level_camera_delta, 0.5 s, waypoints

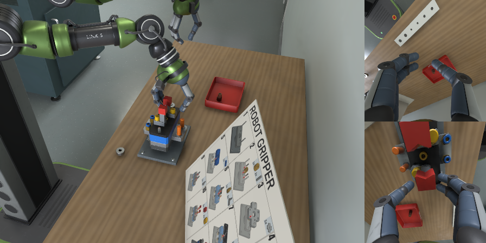R -12 582 734, 0 100 0, -93 0 36, 46, tips 0 -31 146, 12 33 147, -12 30 147. L 24 497 1004, 0 100 0, 87 0 49, 26, tips 0 22 145, 12 -21 147, -12 -21 146. Base. Camera 692, 2 66 75, 100 -3 0

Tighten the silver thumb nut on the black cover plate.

R496500504500489500483t500507500i500491500m500495500 L500501500500501500501i500500500m500500500 B500500500
